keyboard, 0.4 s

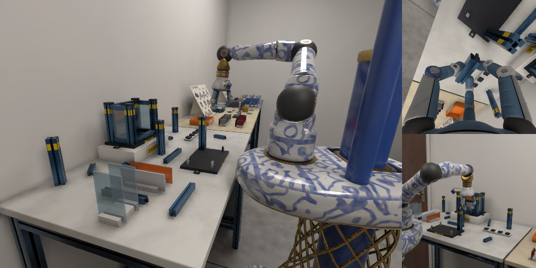R 87 158 986, -8 100 -2, -97 -8 24, 27, tips 0 -19 146, 19 12 146, -19 12 146. Base. Camera 355, 0 28 96, 100 -1 0

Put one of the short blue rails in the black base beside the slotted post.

> a13 r26 s42 i4 q33 j1 x15
